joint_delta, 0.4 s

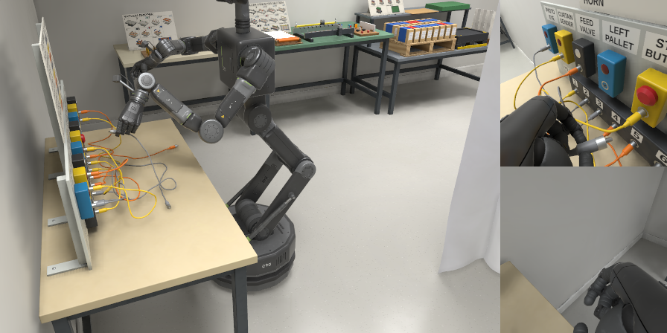R joints 45 70 -43 136 33 -95 128, 438 -328 235, 51 24 -83, 42 -91 0, 12, tips 17 28 106, 17 66 108, 7 44 74, -10 40 66, -21 39 60. L joints 44 11 -23 98 -13 -107 90, 592 224 210, 46 -16 -87, -33 -95 0, 2, tips 18 -33 106, 18 -56 109, 7 -45 63, -10 -43 56, -22 -42 51. Torso joints 328. Base. Camera 675 1785 880, -32 -82 -48, -93 37 -2

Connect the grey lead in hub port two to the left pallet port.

R500500500500501500500501t500500500i500500500m500500500r500500499l500500500 L573494524266433541617498t501484491i504518488m500500501r500500500l500500500 B500500500
